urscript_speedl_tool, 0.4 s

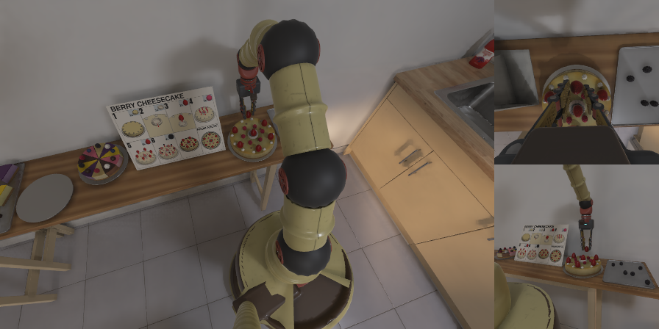R 8 746 706, 0 100 0, 96 0 30, 29. Base. Camera 865, 0 87 49, 100 0 0

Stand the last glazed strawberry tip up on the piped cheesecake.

speedl(in_tool([0.002, 0.002, 0.083, -0.01, 0.01, 0.00]), a=5)
rq_move(170)
set_base([0.000, 0.000, 0.000])
